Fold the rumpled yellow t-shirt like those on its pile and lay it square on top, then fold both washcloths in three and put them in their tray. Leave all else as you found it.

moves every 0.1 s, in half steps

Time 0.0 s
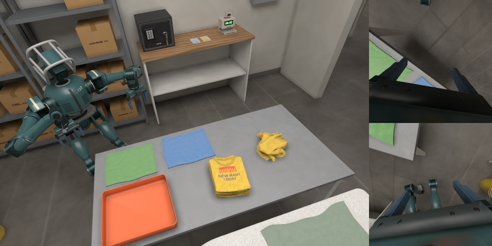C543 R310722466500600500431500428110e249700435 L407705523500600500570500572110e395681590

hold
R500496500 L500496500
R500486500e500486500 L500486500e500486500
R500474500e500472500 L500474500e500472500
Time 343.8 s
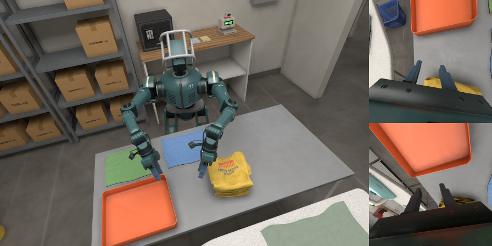C543 R454713387534586462499540592045e406682476 L501712388466586461498540591045e546687476

hold
R497500507500496502489 L500498508500502498489
R497498513501492504500 L499496515501504494500
R498498517499488504500 L500494518500504492500
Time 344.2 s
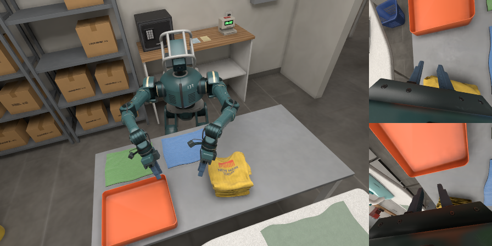C543 R453712389534587464494540591034e405682476 L500712390468587462501540592034e547687476

R499498521499486504500 L499494521500504492500
R499498523499486506500 L500494525500504492500
R500498525501486506500 L500494527500506490500
R500500527502484508500 L500496529500506490500
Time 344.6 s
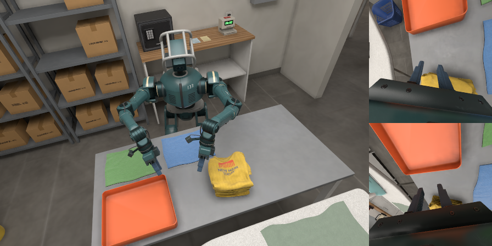C543 R453712395534588468483540590034e401681477 L500710396473589463508540591034e551687477

R499498529500482508500 L499498531500506490500
R501498533500482508500 L501496533501508487500
R502498536500482508500 L502494534501508487500
R503498538500480508500 L504496534501508485500
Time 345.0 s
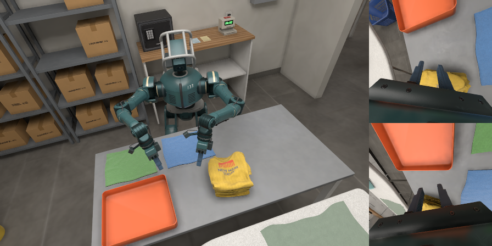C543 R453712402532590472467539586034e396681478 L501710403479591464516539590034e555686478

R505498540500478510500 L504500534501508485500
R506500542500476510500 L504500536501508485500
R506502544502476510500 L506500536501510485500
R508502545502476510500 L506498536500510484500
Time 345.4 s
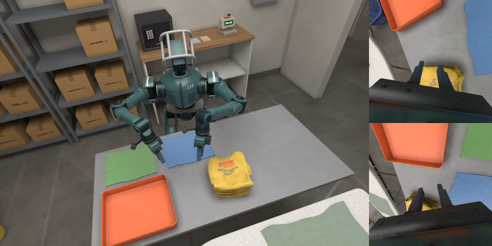C543 R454712412530593478450535579034e392680480 L502709411488593465527537589034e559684479

R513500546501474512500 L509498537500510484500
R515500548501474512500 L511498537501512485500
R518502551500474510500 L512500534504514489500
R519502553500474510500 L512502534504516491500
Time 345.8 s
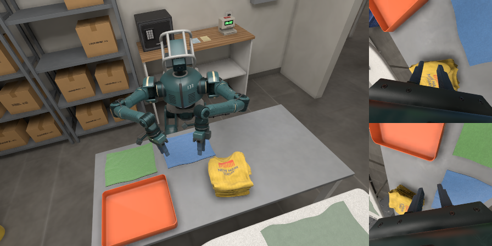C543 R458712423525595483432530567034e391679481 L504709419494594467539533586034e562683481

R519500555501472512500 L511504537504518493500
R526500558500472510500 L512506536506520492500
R530502559500474510500 L514506536506520492500
R531504561502476510500 L515508538504520493500
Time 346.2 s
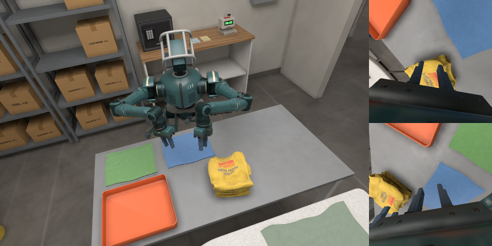C543 R464712436520597487417524551034e390678481 L507710427495596471554527580034e567684483

R535504564502476508500 L515508538504520493500
R538506567500474508500e512486499 L514510536506520492500
R540508567500474508500 L514510534506520490500
R542510566502476508500 L516512533504520491500
